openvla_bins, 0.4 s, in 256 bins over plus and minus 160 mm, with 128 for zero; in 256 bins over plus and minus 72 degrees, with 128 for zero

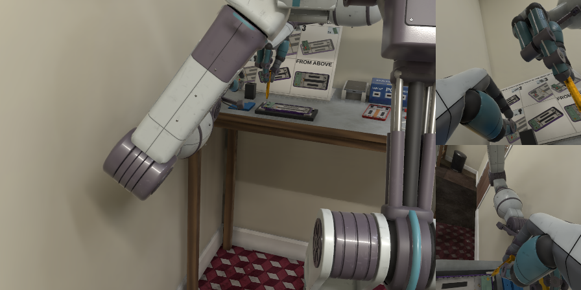R 155 -212 1418, -12 93 33, -75 13 -65, 0, tips 24 46 153, 26 69 155, 9 56 79. L 73 -218 1520, 43 5 90, 1 100 -6, 0, tips 22 -45 154, 25 -71 155, 9 -54 93. Base. Camera 1254, 3 -93 -37

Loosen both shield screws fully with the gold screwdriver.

127 128 127 129 105 119 0 128 128 128 128 128 128 128 128 128 128 128 128 128 128 128 1 128 128 128 128 128 128 128 128 128 128 128 128
